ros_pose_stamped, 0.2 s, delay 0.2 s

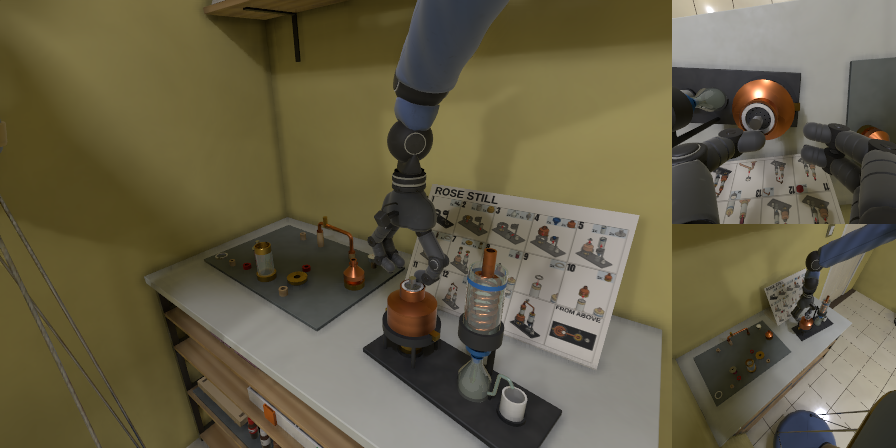R 642 -440 166, 0 0 -100, 18 98 0, 42, tips 0 -33 158, 15 31 160, -15 32 161. Base. Camera 102 -747 535, 68 62 -38, 65 -75 -5
pose: {position: {x: 0.6421, y: -0.4400, z: 0.1662}, orientation: {x: 0.091, y: 0.996, z: -0.001, w: 0.001}}
gripper: {position: 0.0421}
thumb: {thumb_x: 0.0000, thumb_y: -0.0332, thumb_z: 0.1585}
index: {index_x: 0.0152, index_y: 0.0311, index_z: 0.1599}
middle: {middle_x: -0.0152, middle_y: 0.0316, middle_z: 0.1605}
base: {forward: 0.0000, left: 0.0000, turn_left: 0.000}

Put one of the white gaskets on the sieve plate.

pose: {position: {x: 0.6432, y: -0.4387, z: 0.1731}, orientation: {x: 0.091, y: 0.996, z: -0.001, w: 0.001}}
gripper: {position: 0.0443}
thumb: {thumb_x: 0.0000, thumb_y: -0.0340, thumb_z: 0.1585}
index: {index_x: 0.0152, index_y: 0.0331, index_z: 0.1599}
middle: {middle_x: -0.0152, middle_y: 0.0326, middle_z: 0.1595}
